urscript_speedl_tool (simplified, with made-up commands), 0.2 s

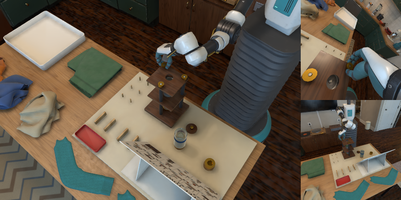R 36 910 822, -1 100 -1, -69 0 72, 19, tips 14 29 124, 23 64 125, 6 63 125, -10 42 56, -22 41 51. Base. Camera 1199, -3 83 56, 100 3 0

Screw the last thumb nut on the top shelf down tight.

speedl(in_tool([-0.004, 0.003, -0.001, 0.00, -0.03, 0.02]), a=5)
rq_move(244)
set_thumb([0.000, 0.000, 0.000])
set_index([0.004, 0.006, 0.000])
set_middle([0.000, 0.000, 0.000])
set_ring([0.000, 0.000, 0.000])
set_little([0.000, 0.000, 0.000])
set_base([0.000, 0.000, 0.00])
